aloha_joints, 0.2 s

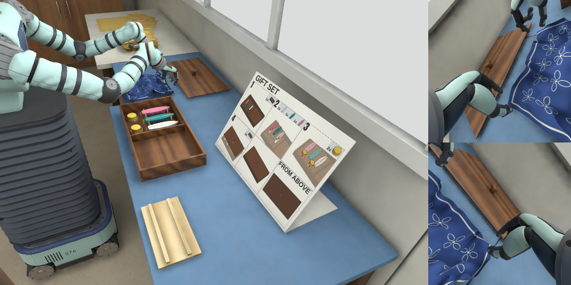R joints 64 13 -40 68 47 -87 68, 629 0 46, -1 0 -100, 99 14 -1, 14, tips 13 21 104, 13 59 105, 5 36 62. L joints 45 26 -9 82 64 -91 19, 621 206 50, -1 0 -100, -89 45 1, 18, tips 13 -18 105, 13 -61 106, 5 -36 63. Torso joints 225. Base. Camera 294 -1203 677, 33 71 -62, 91 -41 2
[0.790, 0.447, -0.154, 1.423, 1.115, -1.590, 0.338, 0.22, 0.013, -0.018, 0.105, 0.013, -0.061, 0.106, 0.005, -0.036, 0.063, 1.120, 0.223, -0.702, 1.187, 0.818, -1.524, 1.188, 0.17, 0.013, 0.021, 0.104, 0.013, 0.059, 0.105, 0.005, 0.036, 0.062, 0.225, 0.000, 0.000, 0.000]

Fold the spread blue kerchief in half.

[0.776, 0.428, -0.170, 1.382, 1.069, -1.515, 0.294, 0.22, 0.013, -0.018, 0.105, 0.013, -0.061, 0.106, 0.005, -0.036, 0.063, 1.111, 0.211, -0.722, 1.132, 0.777, -1.442, 1.161, 0.18, 0.013, 0.021, 0.104, 0.013, 0.059, 0.105, 0.005, 0.037, 0.063, 0.226, 0.000, 0.000, 0.000]
